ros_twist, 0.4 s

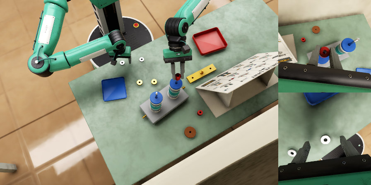R 429 -151 31, 0 0 -100, -57 -82 0, 78. L 750 -23 266, 61 -28 -74, -42 -91 0, 25. Base. Camera 1042 -342 1155, -33 15 -93, 51 86 -5

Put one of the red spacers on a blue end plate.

right_twist: {linear: {x: 0.000, y: 0.000, z: 0.000}, angular: {x: 0.00, y: 0.00, z: 0.00}}
right_gripper: {position: 0.078}
left_twist: {linear: {x: 0.002, y: 0.000, z: -0.015}, angular: {x: 0.00, y: 0.00, z: 0.00}}
left_gripper: {position: 0.000}
cmd_vel: {linear: {x: 0.000, y: 0.000}, angular: {z: 0.000}}
